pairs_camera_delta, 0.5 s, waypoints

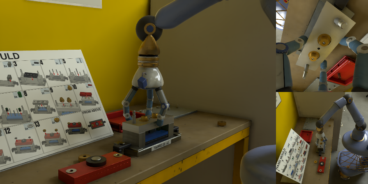R 26 76 892, -2 99 16, -75 -12 65, 78, tips 0 -44 148, 39 28 147, -39 28 146. Base. Camera 295, 1 -99 -16

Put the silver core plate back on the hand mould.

position x=+0 y=-10 z=-1 rotation rx=+0.4 ry=+0.4 rz=+0.0 grip=+17 thumb thumb_x=+0 thumb_y=-12 thumb_z=-1 index index_x=+10 index_y=+3 index_z=+0 middle middle_x=-11 middle_y=+3 middle_z=+0 | base forward=+0 left=+0 turn_left=+0.0
